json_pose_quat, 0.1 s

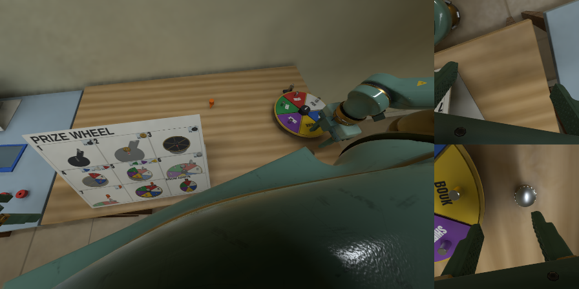R 200 -461 100, 1 -1 -100, -98 21 -1, 58. L 351 471 126, 0 0 -100, 74 67 0, 110. Base. Camera 116 -25 568, 39 -17 -90, -40 -91 0
{"right": {"position": [0.200, -0.461, 0.100], "rotation": [0.001, -0.628, 0.778, -0.004], "gripper": 0.058}, "left": {"position": [0.351, 0.471, 0.126], "rotation": [0.000, 0.407, 0.913, -0.002], "gripper": 0.110}, "base": [0.000, 0.000, 0.000]}

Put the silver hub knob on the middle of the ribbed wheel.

{"right": {"position": [0.173, -0.461, 0.072], "rotation": [0.000, -0.663, 0.748, 0.000]}, "left": {"position": [0.352, 0.471, 0.126]}}
